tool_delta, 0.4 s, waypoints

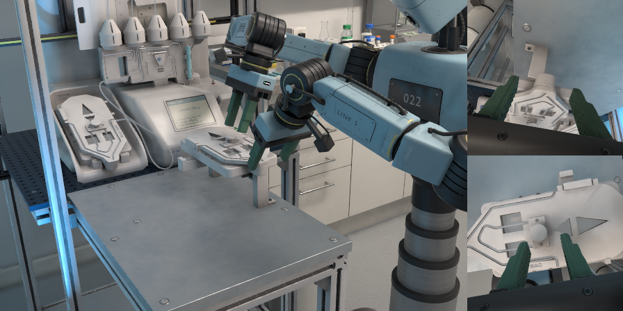R -4 351 1111, -32 93 -15, -55 -6 83, 40. L 59 382 974, -29 84 46, -85 0 -53, 67. Camera 511, -1 36 93, 100 3 0

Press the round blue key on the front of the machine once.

R449565480501484459478 L532484432500500500510
